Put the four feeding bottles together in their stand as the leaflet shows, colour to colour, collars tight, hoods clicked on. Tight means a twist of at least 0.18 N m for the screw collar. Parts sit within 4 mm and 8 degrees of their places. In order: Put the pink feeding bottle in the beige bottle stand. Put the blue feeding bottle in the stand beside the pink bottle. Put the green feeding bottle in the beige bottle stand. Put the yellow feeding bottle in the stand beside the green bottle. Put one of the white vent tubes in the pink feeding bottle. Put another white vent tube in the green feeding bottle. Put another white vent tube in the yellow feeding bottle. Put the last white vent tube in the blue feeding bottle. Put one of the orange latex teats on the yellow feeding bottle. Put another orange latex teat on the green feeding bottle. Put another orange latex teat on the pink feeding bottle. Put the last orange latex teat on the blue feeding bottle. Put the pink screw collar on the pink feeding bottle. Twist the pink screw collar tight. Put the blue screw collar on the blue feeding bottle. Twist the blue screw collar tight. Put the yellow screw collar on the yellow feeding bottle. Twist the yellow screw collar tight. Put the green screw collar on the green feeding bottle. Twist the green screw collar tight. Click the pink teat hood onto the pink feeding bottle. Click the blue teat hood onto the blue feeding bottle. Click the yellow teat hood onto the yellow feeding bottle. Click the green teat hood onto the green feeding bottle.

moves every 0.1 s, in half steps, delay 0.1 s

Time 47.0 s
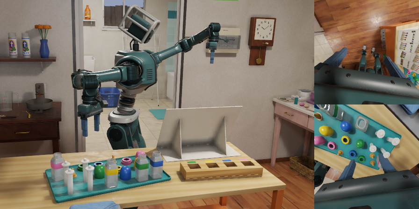C514 R431612579498600501449500414068e407570651 L591561783499600505483504402110e552538839

R379506498498556501500e486498515
R398504504499548503500e491496510
R424504506501536502500e496496508
R449502505500526500500
R475500502
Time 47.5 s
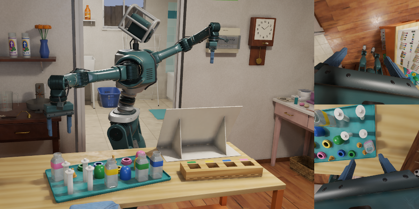C514 R400614579499600502414500449068e404569654 L590561783499600504483504402110e552537840

hold
R500500500501500502500
hold
R502502499
R503520497500494500500
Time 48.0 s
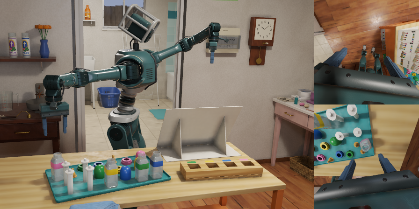C514 R396614579499600502411500454068e403569654 L591561783499600505483504402110e552537840

R504542494500488500500
R506562492500480500500
R507570489500476500500
R506558492498482501500
R502540495498490501500
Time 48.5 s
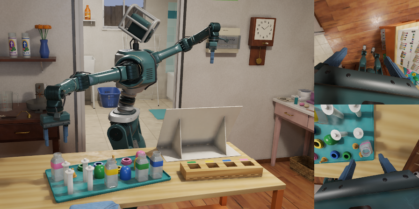C514 R398626577498600502418500442068e405574653 L591561783499600504483504402110e552537840

R501520497500494500500
R500506500
hold
hold
R501520502
